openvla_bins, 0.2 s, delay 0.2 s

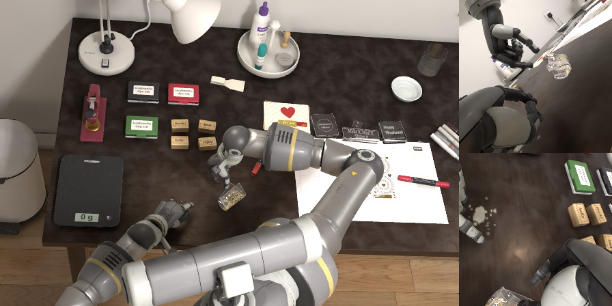R -20 81 1804, 18 79 59, -65 -35 68, 10, tips 13 23 104, 13 56 106, 5 37 63, -8 34 56, -18 33 50. L -136 179 1798, 10 28 96, -51 84 -19, 0, tips 27 -65 80, 24 -92 102, 5 -33 54, -8 -32 50, -18 -32 46. Camera 2360, 12 -56 -82

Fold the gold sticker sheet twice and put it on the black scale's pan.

127 134 134 109 140 115 34 128 128 128 128 128 128 128 128 128 128 128 128 128 128 128 128 128 128 128 128 128 0 128 128 128 128 128 128 128 128 128 128 128 128 128 128 128
